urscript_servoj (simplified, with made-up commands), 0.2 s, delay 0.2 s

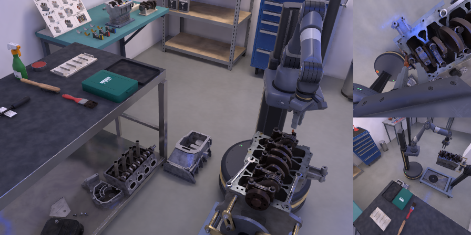R joints 6 41 60 0 79 122, 599 -55 1059, 0 0 -100, 79 -61 0, 24. Torso joints 530. Base. Camera 1714 -376 1864, -80 -10 -60, -14 99 2
servoj([0.1024, 0.7188, 1.0520, -0.0017, 1.3715, 2.1272])
rq_move(198)
set_torso([0.530])
set_base([0.000, 0.000, 0.0000])

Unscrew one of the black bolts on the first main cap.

servoj([0.1017, 0.7441, 1.0761, -0.0019, 1.3246, 2.3434])
